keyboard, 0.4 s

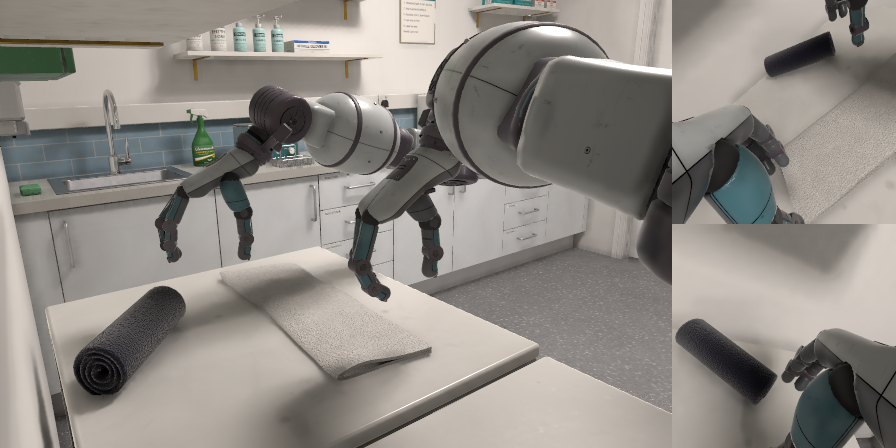R -214 239 767, -5 99 -15, -99 -7 -16, 90, tips 21 3 153, 30 113 155, 6 113 155. L 82 238 629, 14 99 5, 91 -14 38, 60, tips 21 -18 153, 30 -98 155, 5 -98 155. Camera 1200, -1 26 97, 100 3 0

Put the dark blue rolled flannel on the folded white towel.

R> a43 f1 s79 k3 e9 l3
